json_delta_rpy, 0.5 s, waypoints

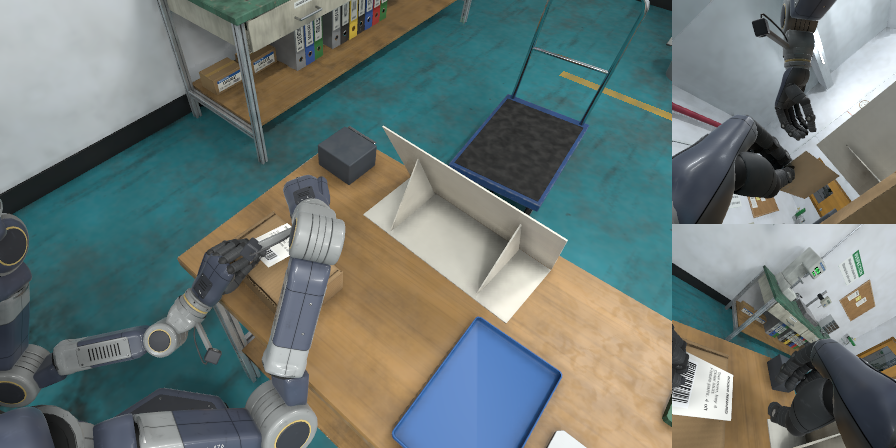R 574 -14 1068, 30 25 -92, 27 90 33, 24, tips 15 27 124, 21 66 125, 4 66 125, -12 67 122, -28 68 109. L 468 6 992, 98 14 -16, -17 8 -98, 0, tips 14 -42 124, 19 -52 125, 4 -51 125, -12 -50 121, -28 -49 109. Base. Camera 306 -471 1708, 37 49 -79, 80 -60 0

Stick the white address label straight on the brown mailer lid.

{"right": {"position": {"x": 1.5, "y": -52.3, "z": -58.5}, "rotation": {"roll": -5.9, "pitch": 14.5, "yaw": -3.5}, "thumb": {"thumb_x": 0.1, "thumb_y": 0.0, "thumb_z": 0.0}, "index": {"index_x": -0.1, "index_y": -0.1, "index_z": -0.1}, "middle": {"middle_x": 0.0, "middle_y": 0.2, "middle_z": 0.1}, "ring": {"ring_x": 0.0, "ring_y": -0.1, "ring_z": 0.0}, "little": {"little_x": 0.3, "little_y": 0.7, "little_z": 0.0}}, "left": {"position": {"x": 0.0, "y": -0.2, "z": -0.3}, "thumb": {"thumb_x": 3.4, "thumb_y": -19.5, "thumb_z": -8.1}, "index": {"index_x": 0.4, "index_y": 14.1, "index_z": -6.1}, "middle": {"middle_x": 0.7, "middle_y": 4.0, "middle_z": -2.0}, "ring": {"ring_x": 0.4, "ring_y": 2.3, "ring_z": -1.4}}}
